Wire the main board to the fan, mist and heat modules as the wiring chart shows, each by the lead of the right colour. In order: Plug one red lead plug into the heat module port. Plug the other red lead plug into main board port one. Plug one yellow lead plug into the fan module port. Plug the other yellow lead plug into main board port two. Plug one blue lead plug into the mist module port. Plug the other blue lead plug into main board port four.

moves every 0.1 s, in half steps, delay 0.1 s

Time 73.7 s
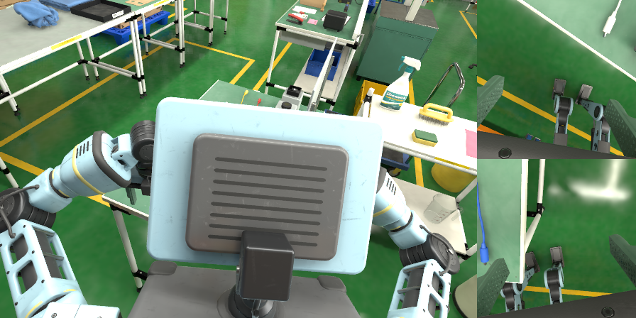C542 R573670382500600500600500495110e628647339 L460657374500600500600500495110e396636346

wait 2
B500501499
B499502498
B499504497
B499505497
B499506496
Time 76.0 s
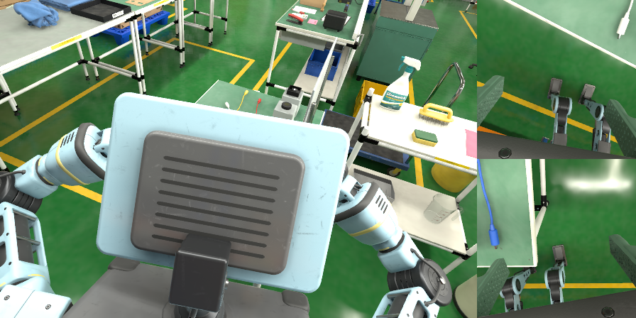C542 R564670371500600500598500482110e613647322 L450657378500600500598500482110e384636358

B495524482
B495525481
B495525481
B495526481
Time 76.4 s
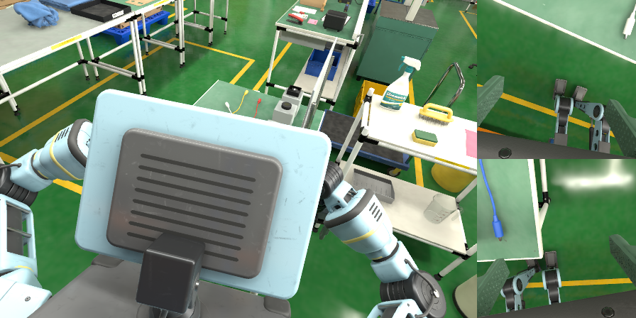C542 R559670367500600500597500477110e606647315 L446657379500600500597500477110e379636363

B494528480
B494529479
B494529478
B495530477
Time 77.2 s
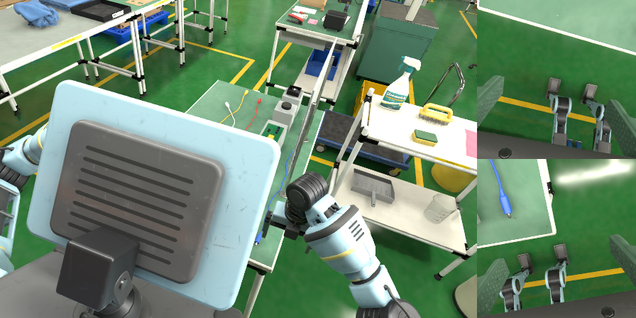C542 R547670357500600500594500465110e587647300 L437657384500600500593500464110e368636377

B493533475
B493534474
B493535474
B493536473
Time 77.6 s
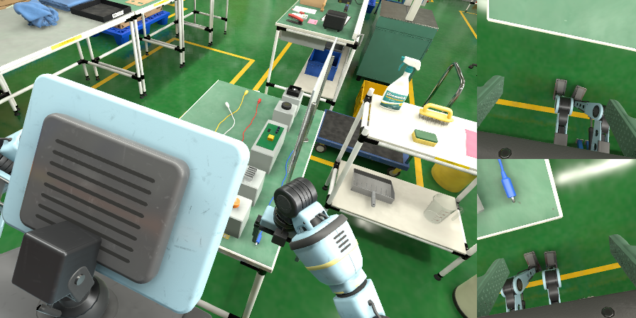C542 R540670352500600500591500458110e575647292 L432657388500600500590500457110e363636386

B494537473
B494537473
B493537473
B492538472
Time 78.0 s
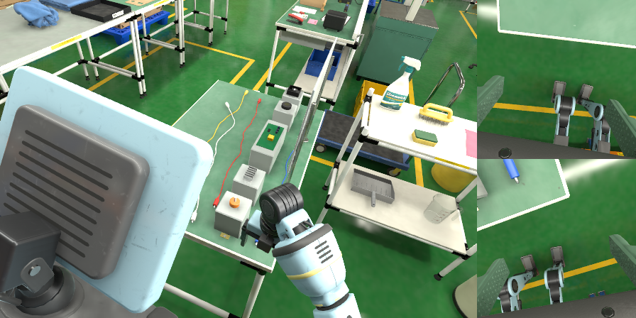C542 R531670348500600500587500450110e562647285 L427657392500600500587500450110e358636396

B492539471
B493539471
B493539471
B493540470
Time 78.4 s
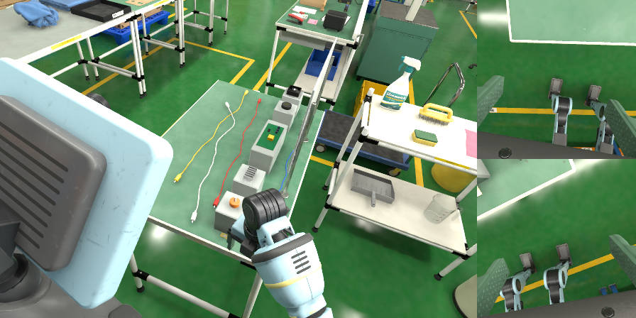C542 R522670344500600500582500443110e547647278 L421657397500600500582500443110e353636407

B493540470
B492541470
B492541470
B492541469
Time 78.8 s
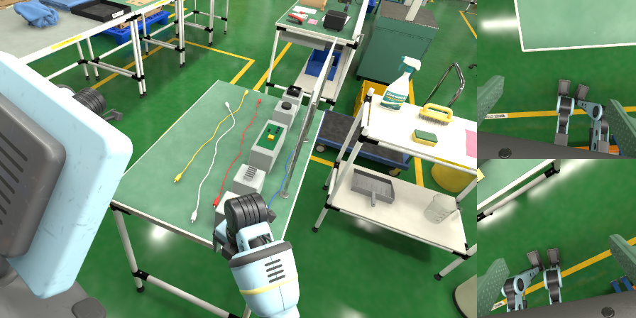C542 R512670341500600500577500436110e531647273 L417657403500600500577500436110e349636418

B493541470
B493541469
B492542469
B492542469
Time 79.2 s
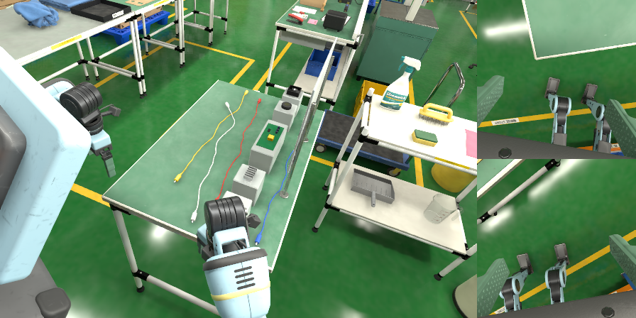C542 R502670338500600500570500429110e514647269 L413657409500600500570500429110e347636431

B492542469
B492542469
B492542469
B492542468
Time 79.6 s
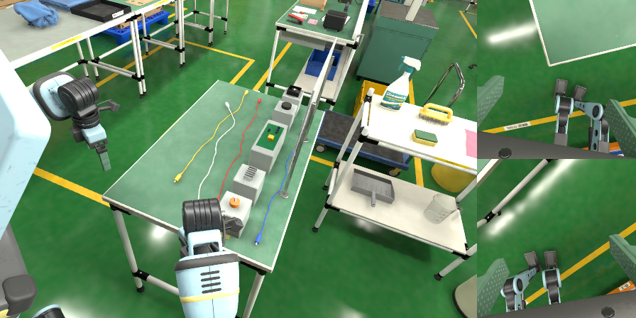C542 R489670337500600500563500422110e492647267 L408657416500600500562500422110e345636447

B493542469
B493542469
B492542469
B492542469
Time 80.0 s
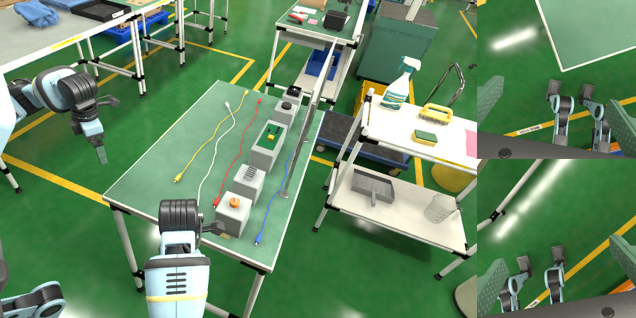C542 R480670336500600500556500417110e479647266 L406657422500600500556500417110e345636456

B492542469
B492541469
B492541469
B493541470
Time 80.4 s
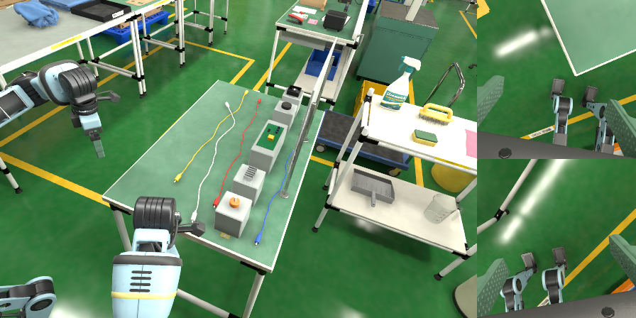C542 R467670337500600500547500412110e457647268 L403657430500600500547500412110e346636472

B493541470
B492541470
B492540470
B493540470
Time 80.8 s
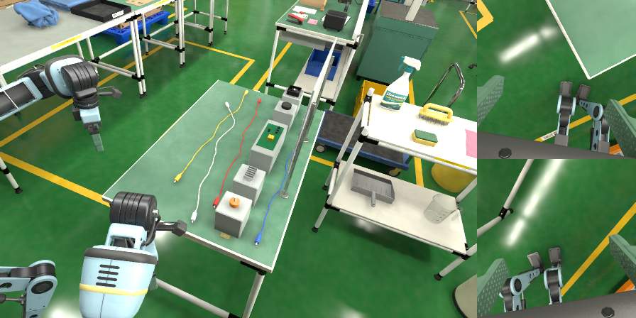C542 R458670339500600500540500408110e444647270 L401657437500600500539500408110e348636481

B493539471
B493539471
B493539472
B493538472
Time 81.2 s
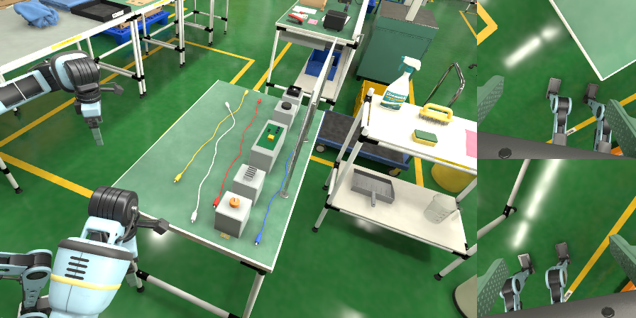C542 R448670341500600500531500405110e428647274 L400657444500600500531500405110e351636493

B493537472
B493537472
B493537473
B493536474
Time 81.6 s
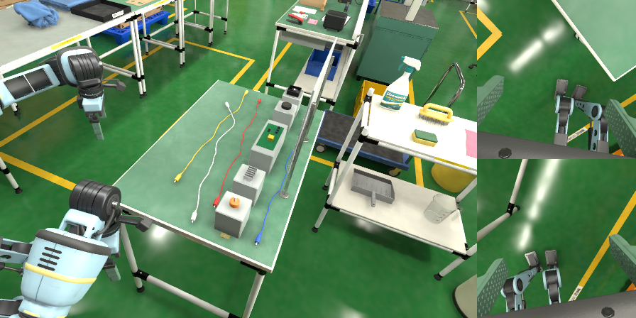C542 R438670345500600500522500402110e410647280 L400657452500600500522500402110e356636506

B493535474
B493534474
B494534475
B494533475
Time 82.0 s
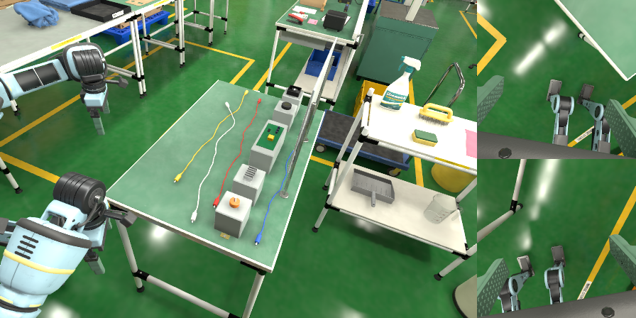C542 R429670348500600500514500401110e396647287 L400657458500600500514500401110e361636516

B494532476
B494532476
B494531477
B494530478
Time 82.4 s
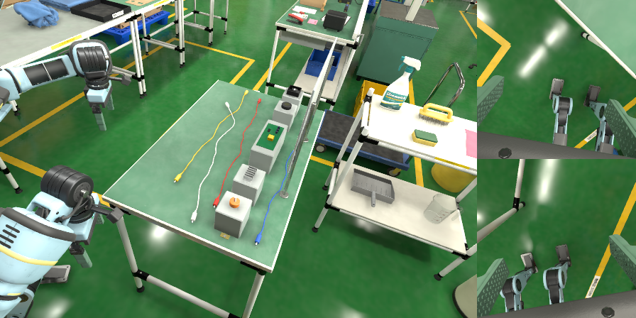C542 R423670352500600500508500400110e388647291 L400657463500600500508500400110e364636522

B494529478
B494529479
B494528479
B495527480
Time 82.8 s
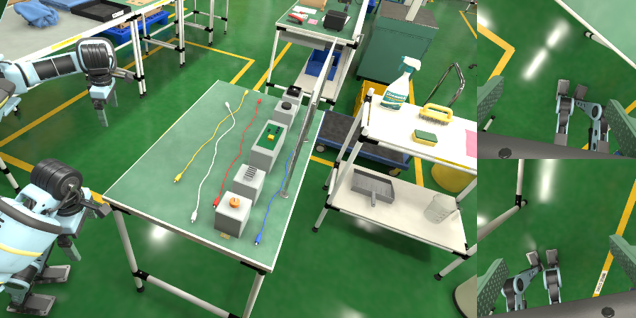C542 R416670356500600500501500400110e377647298 L401657468500600500501500400110e369636530

B495526481
B495525482
B495524482
B496523483
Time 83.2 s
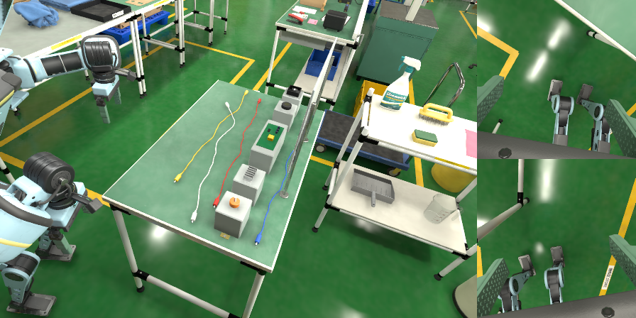C542 R411670360500600500496500400110e368647304 L402657473500600500495500400110e374636536

B496522484
B496521484
B496520485
B496518486
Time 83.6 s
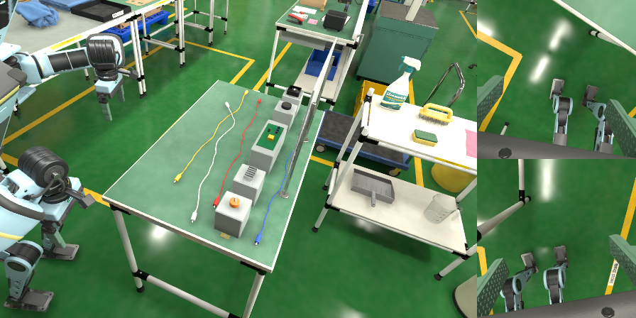C542 R406670364500600500490500401110e359647311 L404657478500600500490500401110e379636543

B496517487
B497517487
B497516488
B497515489
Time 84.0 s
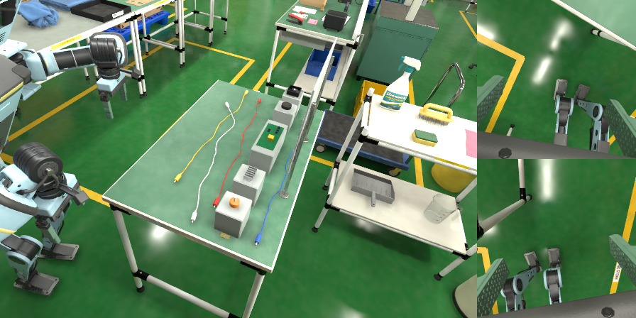C542 R402670367500600500486500401110e354647316 L405657480500600500486500401110e383636546

B497514490
B497513491
B498511492
B498510492
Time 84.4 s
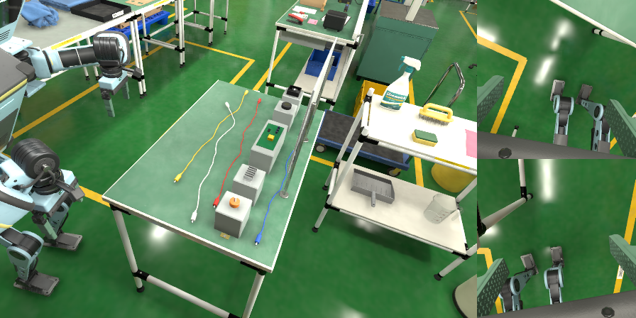C542 R400670370500600500483500401110e350647320 L405657483500600500483500401110e385636549

B498509493
B498508494
B499507495
B499506496
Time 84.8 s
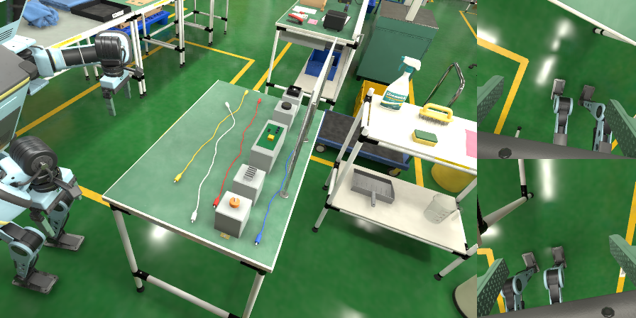C542 R398670371500600500481500402110e348647322 L406657484500600500481500402110e387636551

B499505497
B499503497
B499502498
hold
